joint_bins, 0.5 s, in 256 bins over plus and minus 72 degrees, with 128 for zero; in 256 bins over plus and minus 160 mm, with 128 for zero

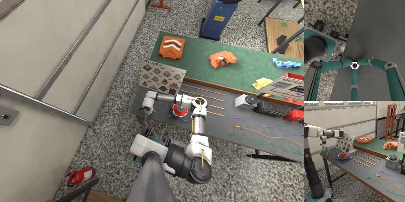R joints 74 -2 -105 94 -108 77 -76, 297 173 11, 0 0 -100, 100 -8 0, 14, tips 0 -12 198, 12 7 199, -12 7 199. Torso joints 480. Base. Camera 30 21 1120, 34 15 -93, 41 -91 0

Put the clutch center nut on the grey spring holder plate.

136 138 131 138 134 130 114 0 128 128 128 128 128 128 128 128 128 128 128 128 128
